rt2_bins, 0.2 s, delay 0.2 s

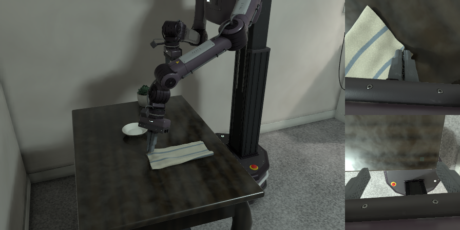R 370 67 175, 0 0 -100, 0 -100 0, 110. L 599 446 31, 27 21 -94, 62 -78 0, 2. Camera 860 1414 680, -30 -84 -45, -94 35 -1

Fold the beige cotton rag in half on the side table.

0 128 128 128 128 128 128 0 128 128 128 128 128 128 191
